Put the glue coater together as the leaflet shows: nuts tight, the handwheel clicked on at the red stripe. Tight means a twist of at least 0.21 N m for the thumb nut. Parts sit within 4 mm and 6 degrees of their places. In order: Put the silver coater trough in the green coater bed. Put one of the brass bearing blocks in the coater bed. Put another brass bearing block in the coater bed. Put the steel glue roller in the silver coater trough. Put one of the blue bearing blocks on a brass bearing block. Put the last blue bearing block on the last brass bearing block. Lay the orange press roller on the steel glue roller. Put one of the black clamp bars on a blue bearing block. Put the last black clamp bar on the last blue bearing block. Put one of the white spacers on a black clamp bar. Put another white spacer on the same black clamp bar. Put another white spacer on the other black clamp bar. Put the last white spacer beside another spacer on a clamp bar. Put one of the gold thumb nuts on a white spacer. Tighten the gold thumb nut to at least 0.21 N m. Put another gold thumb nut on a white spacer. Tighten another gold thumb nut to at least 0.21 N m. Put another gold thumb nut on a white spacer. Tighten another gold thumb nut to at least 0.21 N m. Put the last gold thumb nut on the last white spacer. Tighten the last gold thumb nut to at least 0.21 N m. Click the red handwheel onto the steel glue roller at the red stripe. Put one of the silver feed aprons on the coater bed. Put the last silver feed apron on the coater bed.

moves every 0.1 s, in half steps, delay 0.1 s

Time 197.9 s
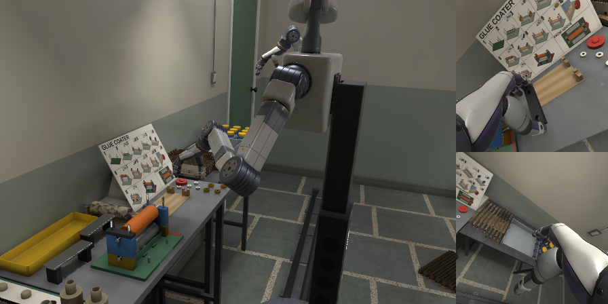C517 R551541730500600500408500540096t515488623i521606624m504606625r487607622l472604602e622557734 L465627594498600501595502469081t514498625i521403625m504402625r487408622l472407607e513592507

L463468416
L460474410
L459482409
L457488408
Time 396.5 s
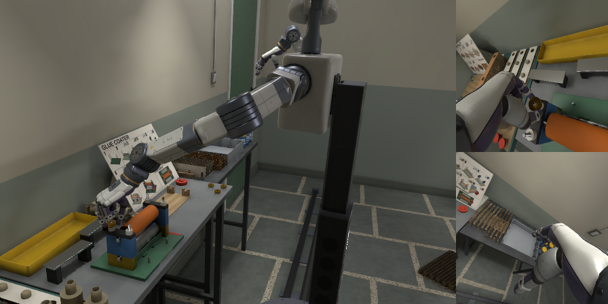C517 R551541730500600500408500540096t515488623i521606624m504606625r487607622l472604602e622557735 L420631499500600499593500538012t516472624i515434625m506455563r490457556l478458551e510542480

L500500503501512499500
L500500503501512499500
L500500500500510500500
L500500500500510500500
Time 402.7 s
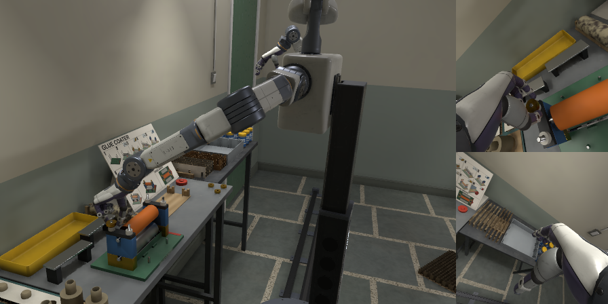C517 R551541730500600500408500540096t515488623i521606624m504606625r487607622l472604602e622557735 L420631501500600500597500476020t515478624i518429625m506456565r490458557l478459552e511539479

Lt500503500m500500506r500501504l501503504
L500500497500494500500t500500501m500500505r500499505l501502505
L499498493499486499500r500501505
L500498492499476499500m500500502
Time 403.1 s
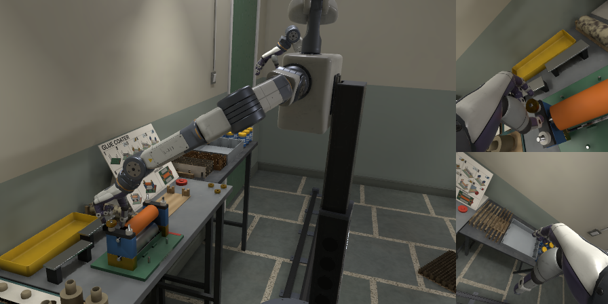C517 R551541730500600500408500540096t515488623i521606624m504606625r487607622l472604602e622557735 L420631500500600500598500478028t515483624i516424625m506456572r490459563l479461557e511539479

L500498494500470500500t500499500r500500502l500500502
L501500499500468500500m500500501r500500501l500500501
L500500500500466500500
L499500501500464500500
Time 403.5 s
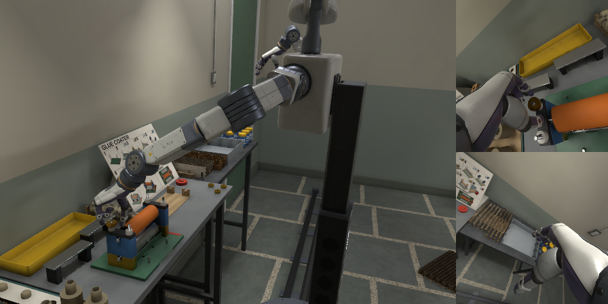C517 R551541730500600500408500540096t515488623i521606624m504606625r487607622l472604602e622557735 L420630499501600499600499500027t515483625i516424625m506456574r490460566l479461560e511539479

L499500501500464500500
L500500500500466500500
L500500500500466500500
L500500500500464500500
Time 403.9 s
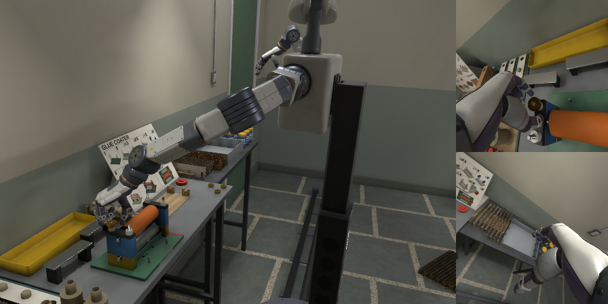C517 R551541730500600500408500540096t515488623i521606624m504606625r487607622l472604602e622557735 L420631499501600500597499525027t515482625i516424625m506456574r490460566l479461560e511541480

L500500500500464500500
L499500501500466500500
L500500503500466500500
L500500500500466500500
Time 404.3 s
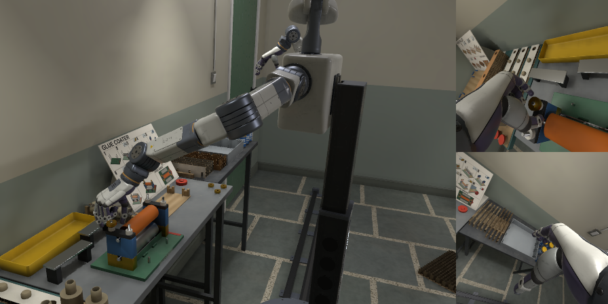C517 R551541730500600500408500540096t515488623i521606624m504606625r487607622l472604602e622557735 L420630499500600500587500549027t515482625i516424625m506456574r490460566l479461560e509545481

L500500500500466500500
L500500500500466500500
L501500501499468499500
L500502500499472499500
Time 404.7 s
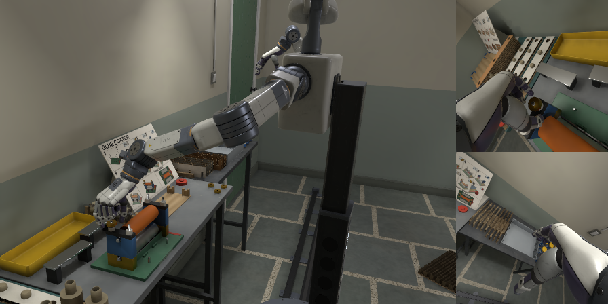C517 R551541730500600500408500540096t515488623i521606624m504606625r487607622l472604602e622557735 L420630500500600501572499569027t515482625i516424625m506456574r490460566l479461560e508551483

L500502500500476500500
L500500500500484500500
hold
hold
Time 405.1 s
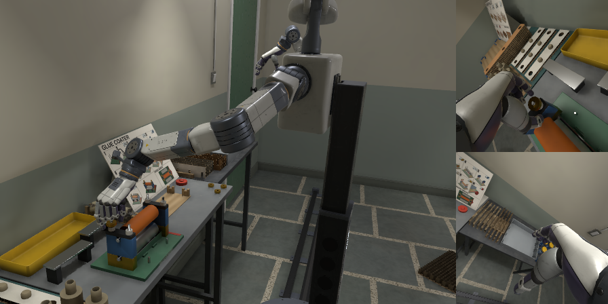C517 R551541730500600500408500540096t515488623i521606624m504606625r487607622l472604602e622557735 L420630500500600500561499579027t515482625i516424625m506456574r490460566l479461560e506554485

hold
Lt500501500i500499501m500500501
Lt500507501i501491502m499499512
Lt500517501i504484502m499487534
Lt500524499i505476499m499457546
